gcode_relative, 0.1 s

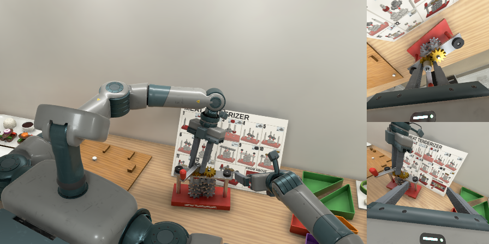R 608 -273 228, 65 53 -54, 63 -78 0, 128. L 605 -51 163, -34 4 -94, -10 -100 0, 36. Base. Camera -460 -565 1169, 73 39 -57, 49 -87 2

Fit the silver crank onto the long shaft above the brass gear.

T2 G91 G1 X0.0 Y0.5 Z6.0 A0.0 B0.0 C0.0 S36.0
